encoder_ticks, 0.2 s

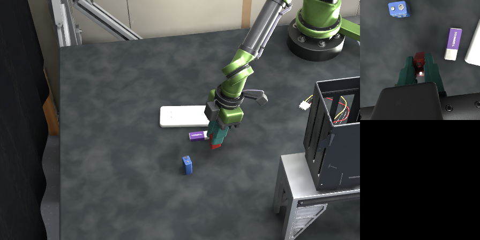R joints -7 38 -6 88 -18 49 23, 525 -1 74, 22 -12 -97, -49 -87 0, 16. Camera 1306 533 1272, -49 -41 -77, -61 79 -3
1965,2478,1977,3052,1841,2604,2310,16

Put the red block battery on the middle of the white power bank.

1964,2461,1975,3042,1834,2637,2296,0
